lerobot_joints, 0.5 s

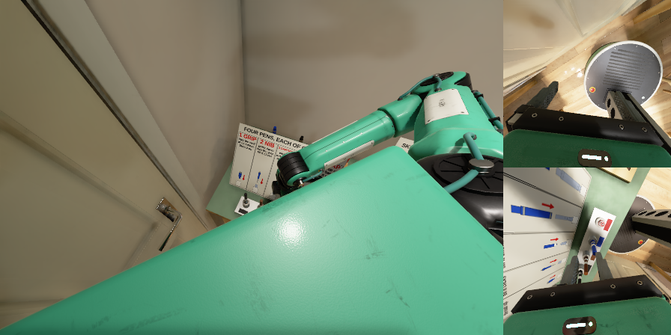R joints 59 59 -110 131 -136 68 12, 309 -246 988, 1 1 -100, -95 32 0, 33. L joints -36 24 -20 94 8 -53 25, 130 289 706, 0 0 -100, 0 -100 0, 110. Torso joints 903. Base. Head -26 60. Camera 112 -29 1677, 45 -22 -87, -43 -90 0
{"right_j1.pos": 58.8, "right_j2.pos": 59.3, "right_j3.pos": -109.9, "right_j4.pos": 131.1, "right_j5.pos": -135.9, "right_j6.pos": 68.3, "right_j7.pos": 12.5, "right_grip.pos": 30, "left_j1.pos": -35.7, "left_j2.pos": 23.9, "left_j3.pos": -19.5, "left_j4.pos": 94.3, "left_j5.pos": 8.2, "left_j6.pos": -52.7, "left_j7.pos": 24.8, "left_grip.pos": 100, "t1.pos": 903.3, "forward.pos": 0.0, "left.pos": 0.0, "turn_left.pos": 0.0, "pan.pos": -25.8, "tilt.pos": 60.2}

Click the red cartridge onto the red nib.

{"right_j1.pos": 71.9, "right_j2.pos": 75.3, "right_j3.pos": -106.9, "right_j4.pos": 134.2, "right_j5.pos": -118.7, "right_j6.pos": 69.3, "right_j7.pos": -5.8, "right_grip.pos": 25, "left_j1.pos": -35.9, "left_j2.pos": 24.0, "left_j3.pos": -19.5, "left_j4.pos": 94.8, "left_j5.pos": 8.2, "left_j6.pos": -53.0, "left_j7.pos": 24.9, "left_grip.pos": 100, "t1.pos": 900.9, "forward.pos": -0.2, "left.pos": 0.0, "turn_left.pos": 0.0, "pan.pos": -25.8, "tilt.pos": 60.2}
